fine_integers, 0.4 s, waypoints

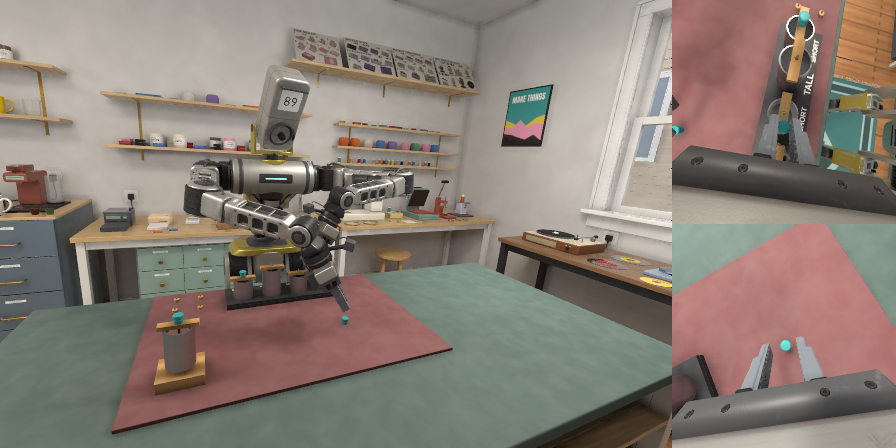R 562 71 909, 13 48 -87, 96 -27 0, 33. L 372 34 962, 0 -50 -87, -100 1 0, 16. Base. Camera 1201 -246 1269, -89 40 -22, 40 92 6
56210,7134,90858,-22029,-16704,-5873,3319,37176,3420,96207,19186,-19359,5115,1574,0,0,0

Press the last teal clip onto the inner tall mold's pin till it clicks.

56215,7085,90842,-22123,-16566,-5903,3319,37150,2007,95718,19112,-19361,5117,36,1,0,-1
